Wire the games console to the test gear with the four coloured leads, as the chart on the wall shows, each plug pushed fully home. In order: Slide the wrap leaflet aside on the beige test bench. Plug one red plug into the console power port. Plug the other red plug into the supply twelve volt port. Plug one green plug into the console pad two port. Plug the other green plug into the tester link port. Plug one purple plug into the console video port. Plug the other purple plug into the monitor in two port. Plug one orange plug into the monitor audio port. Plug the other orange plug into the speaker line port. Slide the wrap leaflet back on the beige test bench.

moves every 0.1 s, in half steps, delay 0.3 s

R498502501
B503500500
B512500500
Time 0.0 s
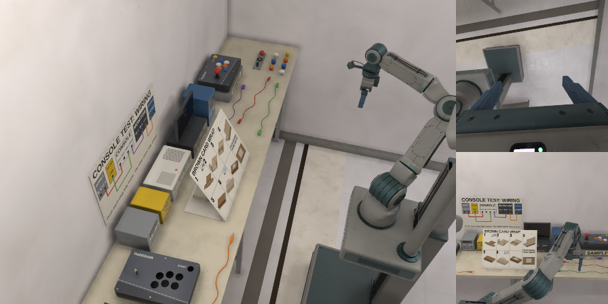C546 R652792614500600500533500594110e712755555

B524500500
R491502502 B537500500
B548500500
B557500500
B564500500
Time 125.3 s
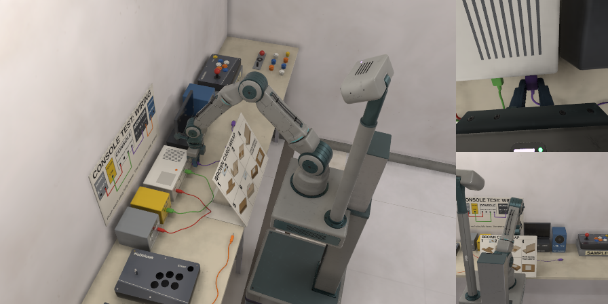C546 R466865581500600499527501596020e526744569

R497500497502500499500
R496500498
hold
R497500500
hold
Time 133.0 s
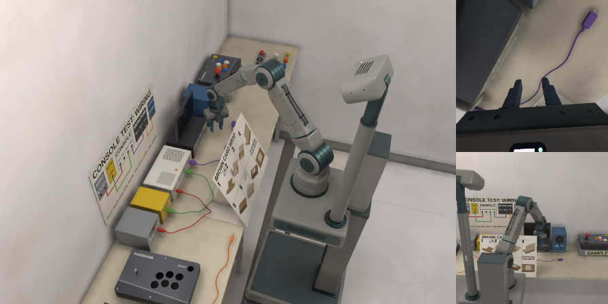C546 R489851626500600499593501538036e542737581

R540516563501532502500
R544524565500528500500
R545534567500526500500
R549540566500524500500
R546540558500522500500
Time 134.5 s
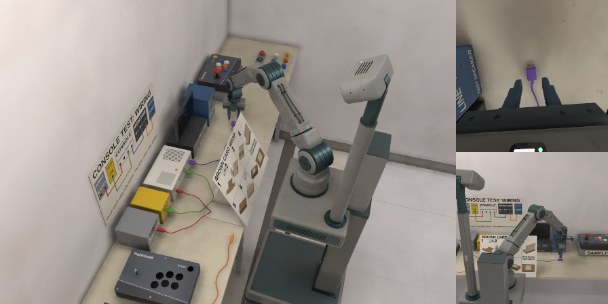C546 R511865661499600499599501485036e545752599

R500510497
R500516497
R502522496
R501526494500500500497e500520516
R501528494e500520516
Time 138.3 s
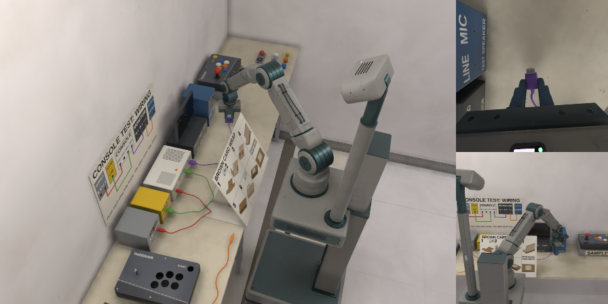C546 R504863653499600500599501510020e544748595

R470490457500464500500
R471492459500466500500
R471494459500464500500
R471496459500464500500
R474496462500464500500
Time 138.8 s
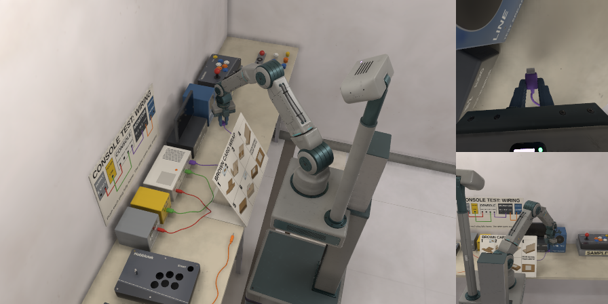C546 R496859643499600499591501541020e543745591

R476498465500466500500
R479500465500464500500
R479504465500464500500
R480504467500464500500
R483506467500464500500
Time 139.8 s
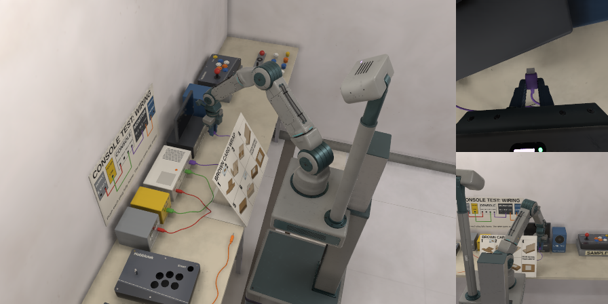C546 R484860626500600499549501587020e540744588

R484520484500484500500
R488518492
R493514495500498500500
R497510497
hold
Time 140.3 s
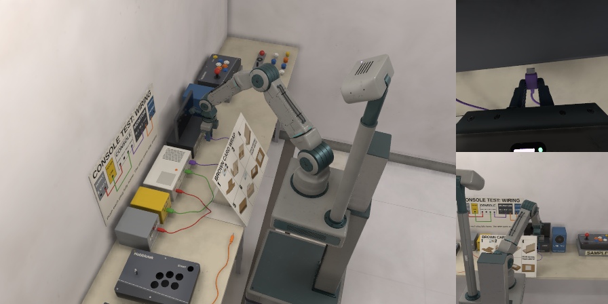C546 R479864621500600499528501596020e537747589

R500500497
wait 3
R500500500
R498500501
R496502501
R497502500
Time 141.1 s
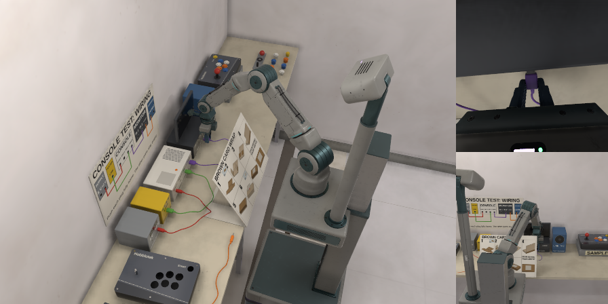C546 R478865621500600499528501596020e536748589

hold
R500500497
R499500498
hold
R499500498
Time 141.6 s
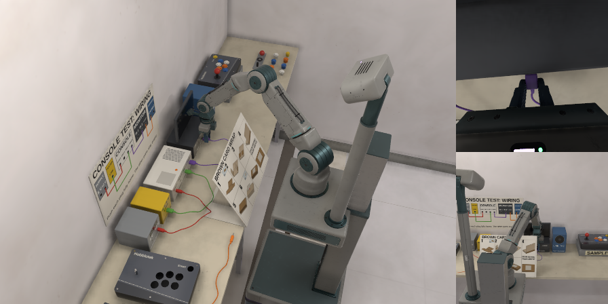C546 R477865622500600499528501596020e536749589

R499500498
R497500500
R497502500
hold
R497500497
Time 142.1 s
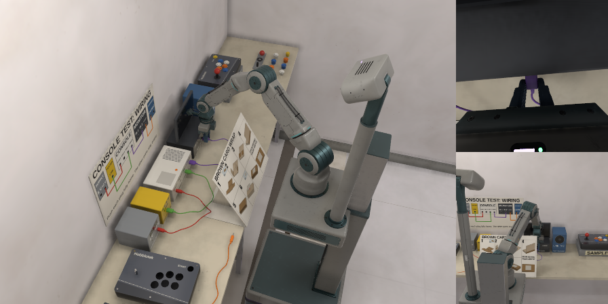C546 R477865622500600499528501596020e536749589

R496498498
hold
R496500498
R496500498
hold
hold
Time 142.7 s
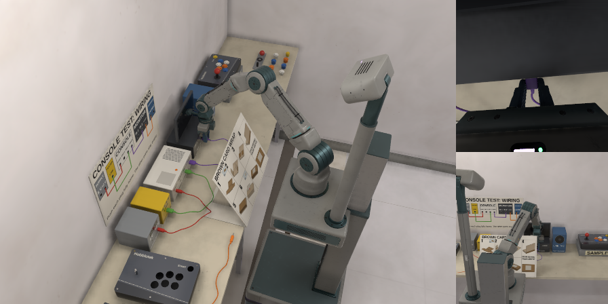C546 R476866622501600499528501596020e535750589

hold
R496500498
R493500498
hold
R492500499
hold
R492500499
R492500499
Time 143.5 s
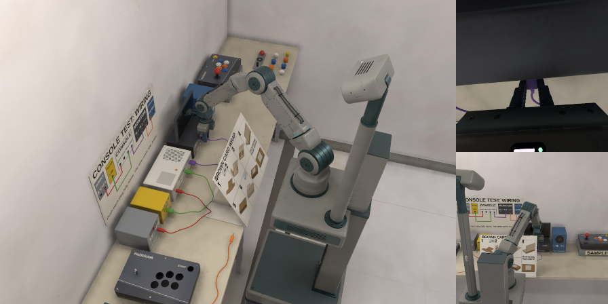C546 R476866622501600499528501596020e535750589

R490500501
hold
R487500500
hold
R487500500
hold
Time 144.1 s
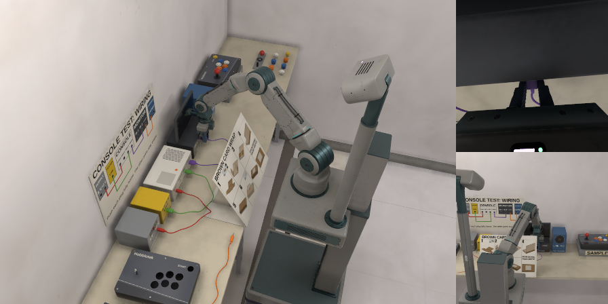C546 R475865622501600499528501596020e534751589

R490500501
hold
R490500501
R487500500
hold
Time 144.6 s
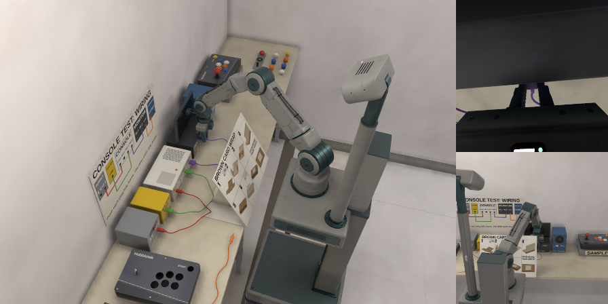C546 R474866623501600499528501596020e534751589

R486500502
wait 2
R488502502
R492502499
R496500498
R499500498
R500500497
R503500497501500502500
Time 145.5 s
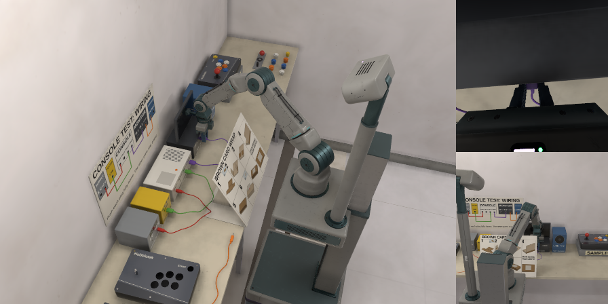C546 R474866623501600499528501596020e534751589

R505500496
hold
R506500495
hold
hold
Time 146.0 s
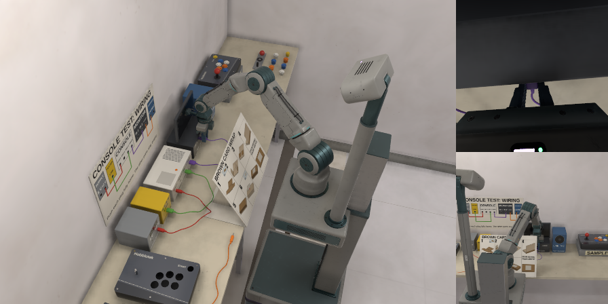C546 R474866623500600500528500596020e534750589

hold
R505500496
R502500496499500498515
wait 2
R502500499
hold
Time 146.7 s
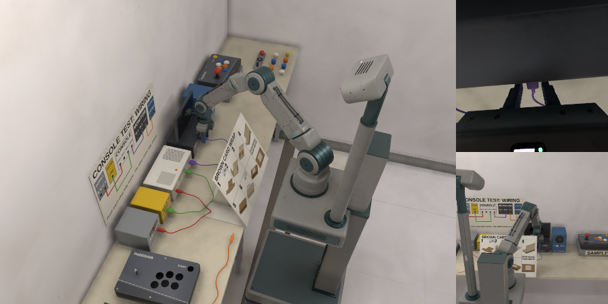C546 R474866623500600499528501596035e534751589

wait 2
R500492497e509500508
R502480496
R503462497
R503448495
R503442487500504500500
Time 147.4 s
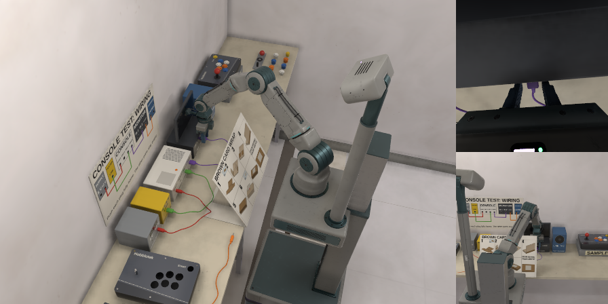C546 R475864623500600499528501596035e536750590

R507444474500510500500
R508454444500516500500
R511462413500520500500
R505472394500522500500
R500478391500522500500
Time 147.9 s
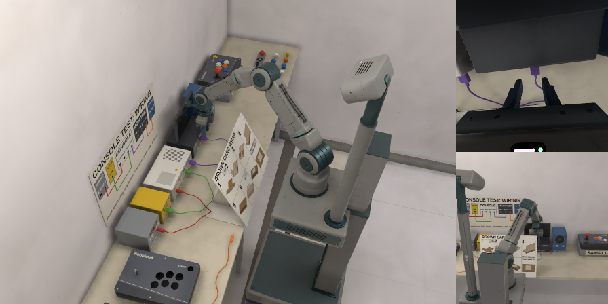C546 R475852620500600499532501595035e539743586

R491484398500524500500
R483488408501526502500
R478490411503526503500
R476490408503526503500
R474488407504526502500
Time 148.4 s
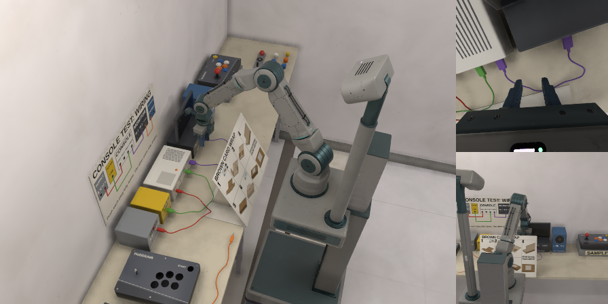C546 R474845593499600500552501585035e540731568

R472490407504526502500
R472492407503526503500
R472492407503528503500
R472492407503528503500
R473494405503526503500e487502459
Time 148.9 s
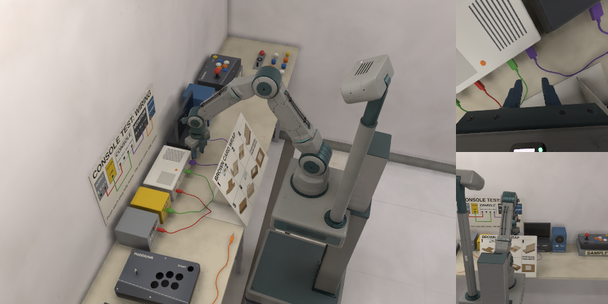C546 R468842572498600503569500572035e537729557

R474498407503526503500
R476500408503526503500
R477500410503526503500
R480500410504526502497
R483502408504526502500
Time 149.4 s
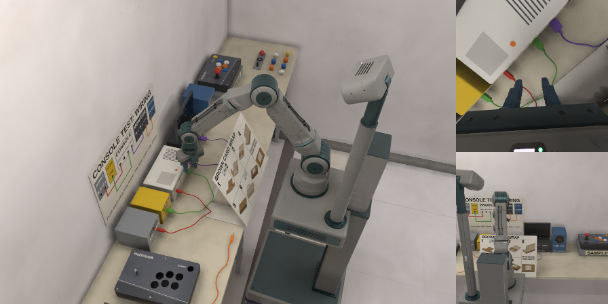C546 R461841546496600506585500552035e533729541

R483504402507526502500
R488508392510528502500
R493506386510526502500
R502508389510526502500
R508508397510526502500
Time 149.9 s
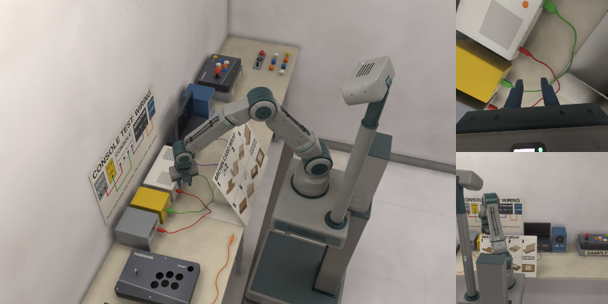C546 R457840522496599513595500531032e529732525

R517510411510526502500
R527512426510526502500
R540512448508526501500
R551514468508524501500
R565520475508522501500
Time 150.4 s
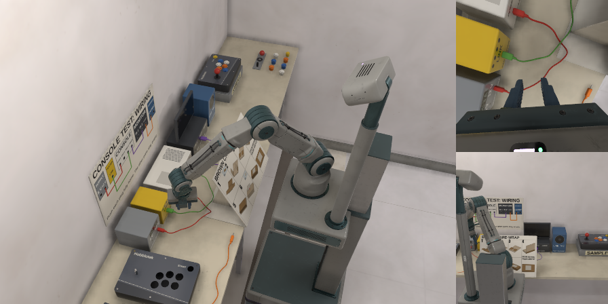C546 R460842497498598522600500508032e530736508

R578526474510522499500
R588532471509522498500
R592536470509520498500e527494473
R591540469509520498500e524498470
R588542471509520498500
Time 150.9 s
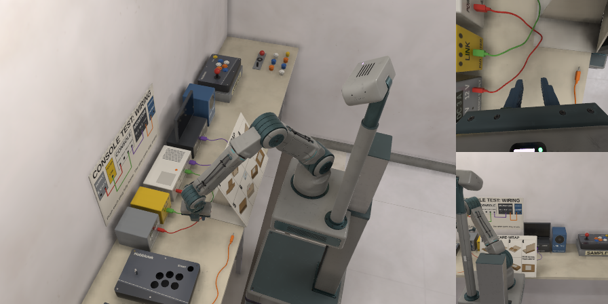C546 R475846490502596529599501489032e535735500

R582546476506516498500
R574550483503510497500
R559550490502504499500
R546544496
R530532498
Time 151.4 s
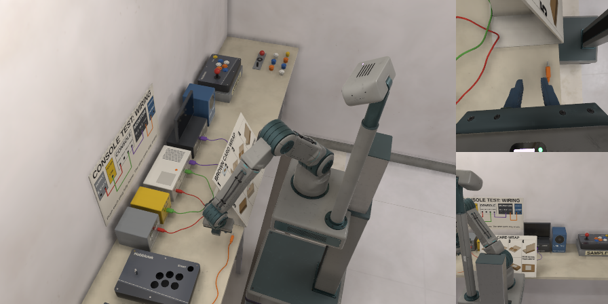C546 R498856483508594534596501474032e541735492

R518522500
R507512502
hold
hold
hold
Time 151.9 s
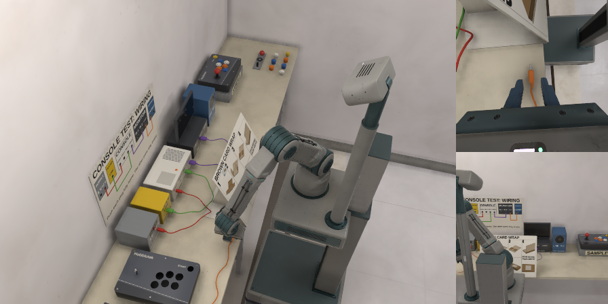C546 R508864482509593535596501473032e543737487

hold
hold
R497504503
R495504504
hold
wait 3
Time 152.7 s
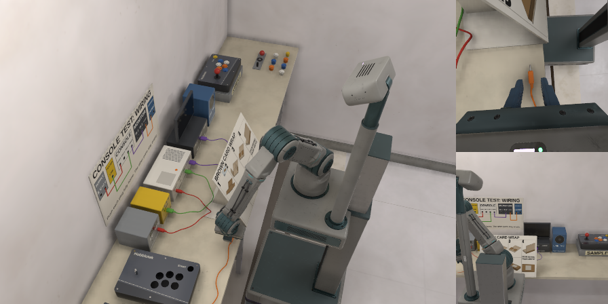C546 R507865482509593534596501473032e543737487

R497506500
R497508500
R498512501
R498512501500500500497
R500514503
R498514501
R498516501
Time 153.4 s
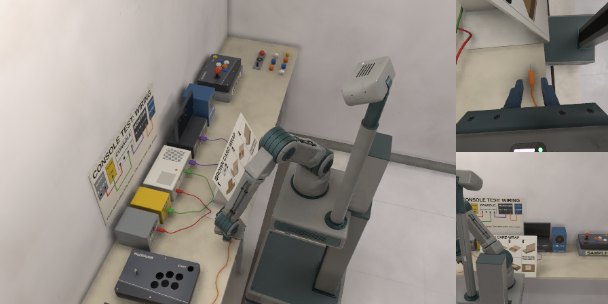C546 R507866483509593535596501473029e542738487

R497516503
R497516503
R497514503500500500497
R498514501
R498514501
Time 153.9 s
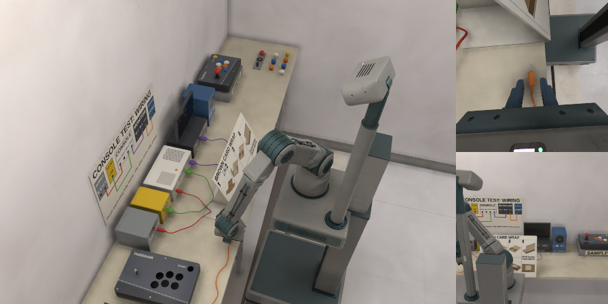C546 R507869483509593535596501473029e541740485

R500514503
R498514501
R498514501
R498514501
R498512501
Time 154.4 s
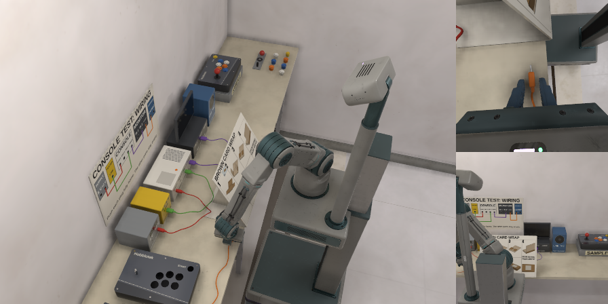C546 R507872483509593535596501473026e540741484

R498510501
hold
hold
hold
R498502501500500500493
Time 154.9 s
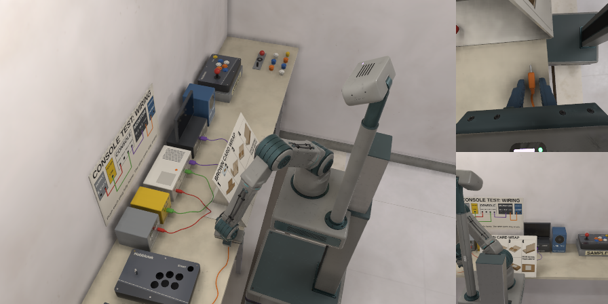C546 R507874483509593535596501473026e539743483

hold
hold
hold
R498504501499500498493
hold
hold
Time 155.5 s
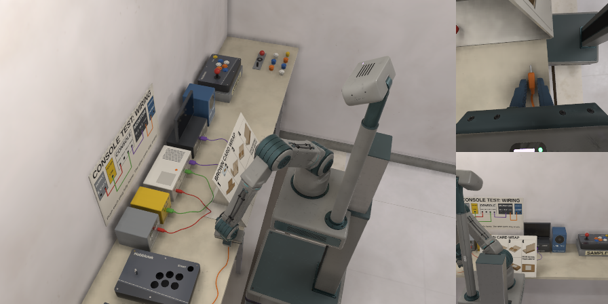C546 R507874483509593535596501473019e539743483

R497502500500500500494
R497502500500500500494
R498502501500500500494
hold
hold
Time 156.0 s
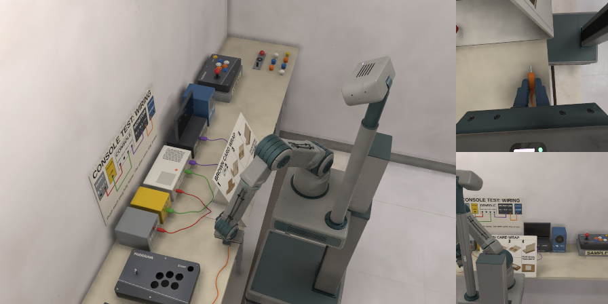C546 R507874483509594534596500473011e538743484

hold
R499498498
R497492497
R497478497
R495466497
R495452497
